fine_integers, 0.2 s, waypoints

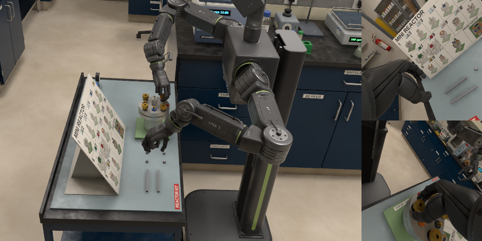R 376 -36 170, 2 -2 -100, -40 92 -3, 27, tips 13 17 105, 20 57 105, 6 58 105, -8 34 55, -18 32 50. L 408 371 207, 0 0 -100, -100 0 0, 33, tips 12 -17 104, 20 -62 106, 5 -62 105, -8 -34 55, -18 -33 50. Base. Camera 452 1534 1146, -8 -82 -57, -100 4 8
37584,-3604,17043,-6344,30651,-372,2742,1251,1748,10463,1982,5724,10550,568,5775,10517,-842,3382,5533,-1783,3243,4991,40835,37086,20667,-22198,22211,25,3257,1227,-1670,10421,2016,-6173,10568,495,-6202,10537,-846,-3357,5528,-1815,-3261,4982,0,0,0

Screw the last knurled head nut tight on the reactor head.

37405,-3487,17170,-11325,29240,-14,2234,1194,1696,10457,1983,5126,10551,567,5291,10516,-845,3393,5550,-1752,3248,4997,40853,37170,20616,-22203,22218,12,3226,1241,-1634,10423,2014,-6178,10566,492,-6208,10534,-851,-3361,5525,-1796,-3252,4979,-1,-6,-2
